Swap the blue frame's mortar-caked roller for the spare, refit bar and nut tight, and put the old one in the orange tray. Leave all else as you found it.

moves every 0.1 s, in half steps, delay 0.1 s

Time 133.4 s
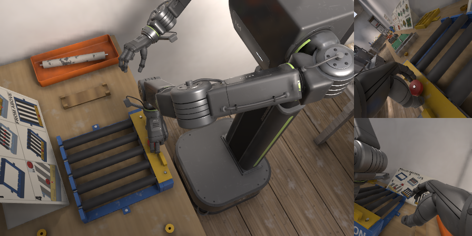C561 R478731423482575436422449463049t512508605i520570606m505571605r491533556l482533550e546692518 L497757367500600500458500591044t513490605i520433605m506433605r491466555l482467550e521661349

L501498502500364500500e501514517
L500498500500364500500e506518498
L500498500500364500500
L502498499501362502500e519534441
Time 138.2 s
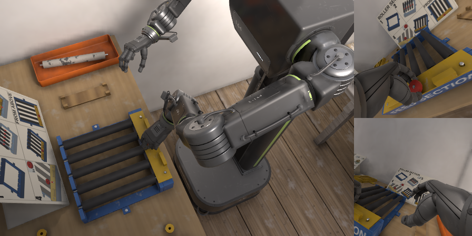C561 R478731422482575436423449463049t512508605i520570606m505571605r491533556l482533550e546692518 L497757368501600500592499539025t513480604i521443605m505442605r492466552l483467547e532663322

L502498499501644502500t503468487i497515495m500516494r500500498l500500498
L500498500501644502500t502473491i497512497m500513496r500500498l500500498e520452458
L502498499501644502500t501478493i498509498m500510497r500500498
L502498499501642502500t501481495i498507499m500508498r499499498l500499498
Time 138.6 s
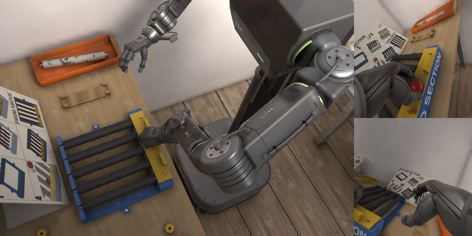C561 R478731422481575436423449463049t512508605i520570606m505571605r491533556l482533550e546692518 L497757368500600500591500458026t513481605i520443605m505442605r492466549l483467545e538657312

L502498499501642502500t500485496i499505499m500506498
L502500499500642500500t500487497i499504499m500505499
L502498499500642500500t499488497m500504499r500499499l500499499e480518529
L502498499500642500500t499483496i499505499m500505498e484542534
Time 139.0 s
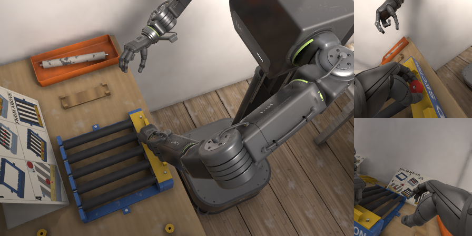C561 R478731422481575436423449463049t512508605i520570606m505571605r491533556l482533550e546692518 L497757368499600501530501405027t514482605i520443605m505443605r491465548l482466543e535655315

L502500499499642498500t500475493i499509498m500509497r500499499l500499500e487568541
L502500499497642500500t500471490i498511497m500511496e484580554
L500500497497642500500t500471490i498512496e477574573
L502500499497640500500t499474491i498511496r500499500
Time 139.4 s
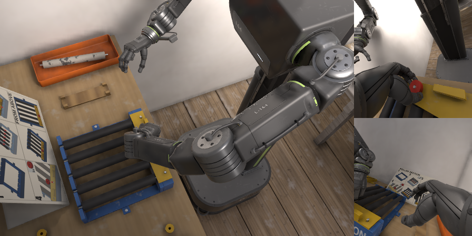C561 R478731422481575436422449463049t512508605i520570606m505571605r491533556l482533550e546693518 L497757368499600501450500414025t514481604i520442605m504442605r492465547l482465543e533666322

L502500499497640500500t499476492m501511496
L501500502499640498500e455504616
L501500502499642498500t499478493i499511497m501510496e453478620
L501498502497642500500t500479493e457462615
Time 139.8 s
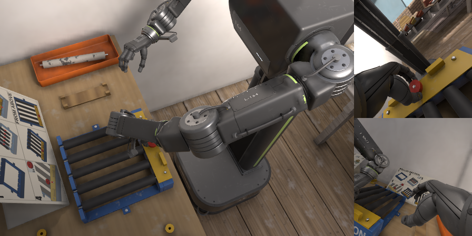C561 R478731423482575436422449463049t512508605i520570606m505571605r491533556l482533550e546692518 L497757368500600501403500478026t513481604i520442605m505442605r492464547l482465543e525668340

L502498499497642500500t499479494i498510498
L502498499497642500500i498509498e482470561
L502498499499642498500e491478530
L502500499500644500500e495486504
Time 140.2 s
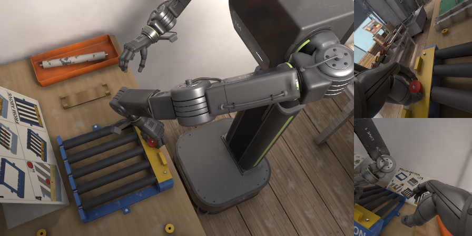C561 R478731423482575436422449463049t512508605i520570606m505571605r491533556l482533550e546692518 L497757367500600500418500557026t512481604i520442605m505441605r492464547l482465543e521662351

L503500500500642500500e500490484
L503500500500642500500t502480494m500509497e505494465
L503500500500642500500e509500451
L503500500501642502500e515506436
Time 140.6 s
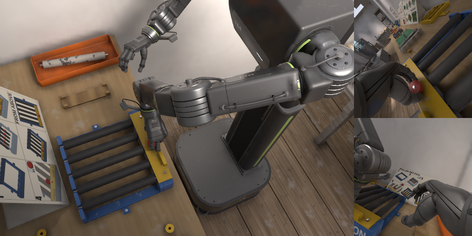C561 R478731423482575436422449463049t512508605i520570606m505571605r491533556l482533550e546693518 L497757367501600500486500599026t514482604i520443605m505442605r492464547l482465543e522661346

L501498502501642502500t500475492i498510497m500510496e519500431
L501500502501642502500t498473491i499511497m500511496e517486435
L501500502501644502500t496472490e527490422
L503500503501636502500t494473490i499512496e540500406
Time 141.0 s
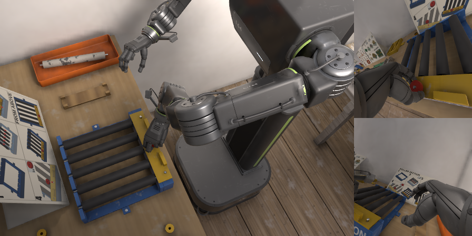C561 R478731422482575436423449463049t512508605i520570606m505571605r491533556l482533550e546692518 L496757367501600500563499577024t520480604i519443605m505444604r492464547l482465543e525660335

L504498502501598502500t491474491e538508420
L507498499500554503500t488476492i499510497
Lt485479492m500510496
Lt483482494i500509498m500509497
